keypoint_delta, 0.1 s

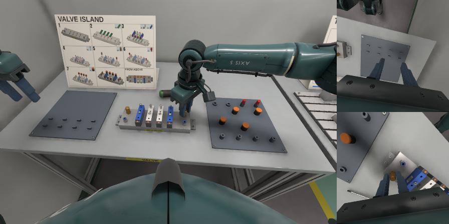R 60 384 350, -1 100 0, -70 -1 -72, 21. L -409 276 307, 0 100 1, -100 0 7, 45. Base. Head 0 48. Camera 431, 0 74 67, 100 0 0

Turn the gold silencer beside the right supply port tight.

R500500500495500505506500496 L500500500 B500500500
